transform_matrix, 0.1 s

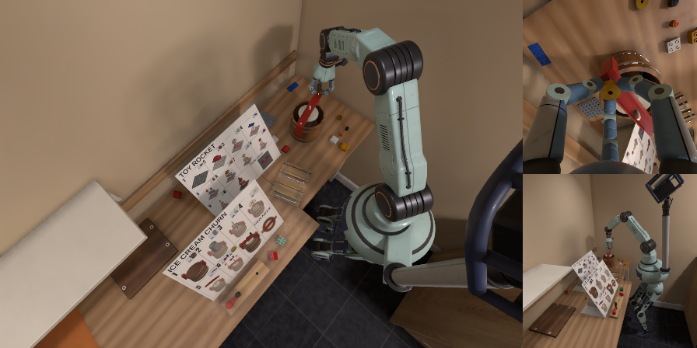R 275 -483 980, 1 0 -100, -14 99 0, 23, tips 0 -18 146, 17 10 146, -18 10 146. Base. Camera 306 299 1861, 13 -35 -93, -97 -24 -4
matrix: -0.990 -0.138 0.006 0.275 -0.138 0.990 -0.001 -0.483 -0.006 -0.002 -1.000 0.980; gripper: 0.023; thumb: 0.000 -0.018 0.146; index: 0.017 0.010 0.146; middle: -0.018 0.010 0.146
base: 0.000 0.000 0.000

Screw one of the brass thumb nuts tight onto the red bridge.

matrix: -0.990 -0.138 0.005 0.275 -0.138 0.990 0.000 -0.483 -0.005 -0.001 -1.000 0.973; gripper: 0.007; thumb: 0.000 -0.012 0.143; index: 0.008 0.005 0.142; middle: -0.009 0.006 0.143
